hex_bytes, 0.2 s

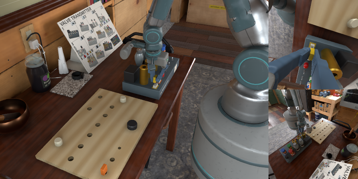R 90 597 896, 8 98 19, -91 0 41, 10. Camera 696, 0 59 80, 100 0 0

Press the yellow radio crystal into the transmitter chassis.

7F77F781D800800800FF5
